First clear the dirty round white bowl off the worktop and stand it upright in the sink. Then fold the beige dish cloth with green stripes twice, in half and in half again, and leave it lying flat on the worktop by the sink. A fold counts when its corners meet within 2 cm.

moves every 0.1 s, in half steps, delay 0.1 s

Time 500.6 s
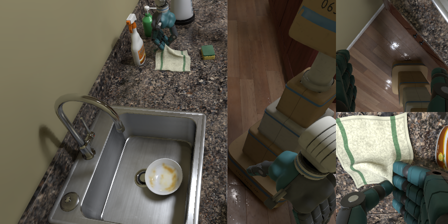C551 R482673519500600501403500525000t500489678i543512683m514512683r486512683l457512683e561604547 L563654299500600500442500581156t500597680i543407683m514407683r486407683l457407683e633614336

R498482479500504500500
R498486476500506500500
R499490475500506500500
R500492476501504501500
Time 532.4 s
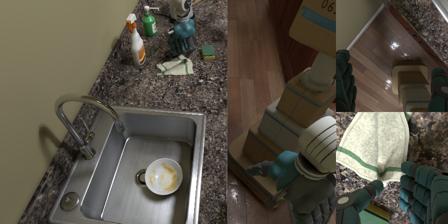C551 R506683508501600500440501580033t500469680i543528683m514528683r486528683l457528683e574607556 L563654299500600500442500581156t500597680i543407683m514407683r486407683l457407683e633614336

hold
hold
R503498500
R501502501
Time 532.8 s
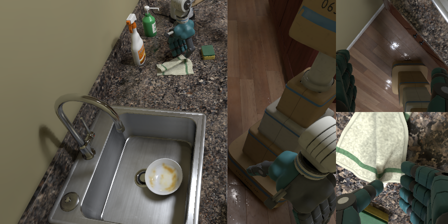C551 R506683508500600500440500580033t500469680i543528683m514528683r486528683l457528683e574607555 L563654299500600500442500581156t500597680i543407683m514407683r486407683l457407683e633614336

R503504500
R504506498
R504506498501500501500
R503506500
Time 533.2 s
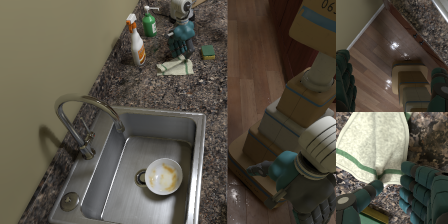C551 R506685508500600500440500580033t500469680i543528683m514528683r486528683l457528683e574609555 L563654299500600500442500581156t500597680i543407683m514407683r486407683l457407683e633614336

R504504501
R504504501
R503506500
R503506500
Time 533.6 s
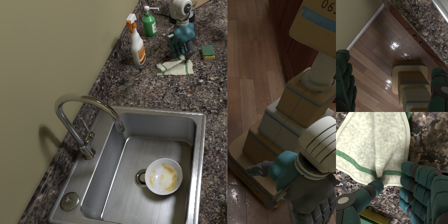C551 R506688508500600500440500580033t500469680i543528683m514528683r486528683l457528683e575611554 L563654299500600500442500581156t500597680i543407683m514407683r486407683l457407683e633614336

R504506498t500502500i500499500m500499500r500499500l500499500
R504506498t500503500
R503496500
Rt500503500i500499500m500499500r500499500l500499500
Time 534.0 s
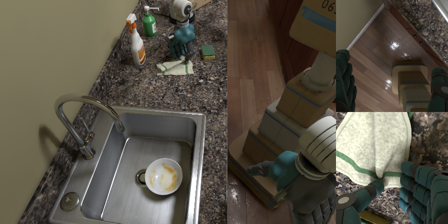C551 R506688508500600500440500580031t500471680i543527683m514527683r486527683l457527683e575612553 L563654299500600500442500581156t500597680i543407683m514407683r486407683l457407683e633614336

Ri500498500m500498500r500498500l500498500
hold
R504496501t500502500
Ri500498500m500498500r500498500l500498500
Ri500499500m500499500r500499500l500499500
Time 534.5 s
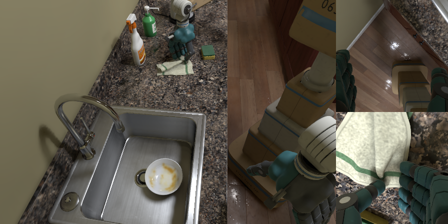C551 R506688508500600500440500580027t500473680i543525683m514525683r486525683l457525683e575612553 L563654299500600500442500581156t500597680i543407683m514407683r486407683l457407683e632614336

hold
R504498501t500499500
hold
R503498500
R503500500
Rt500498501i500501500m500501500r500501500l500501500
Rt500501500i500499500m500499500r500499500l500499500
Rt500503500
Rt500504499
Rt500504499i500498500m500498500r500498500l500498500
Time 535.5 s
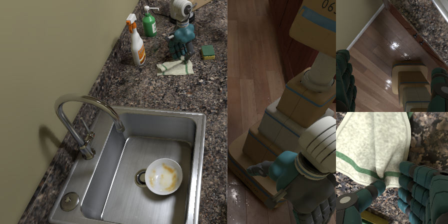C551 R506688508500600500440500580025t500474679i543524683m514524683r486524683l457524683e575612553 L563654299500600500442500581156t500597680i543407683m514407683r486407683l457407683e632614336

R504498501t500507498i500497499m500497499r500497499l500497499
Rt500507498i500496499m500496499r500496499l500496499
Rt500509497i500495499m500495499r500495499l500495499
R503498500
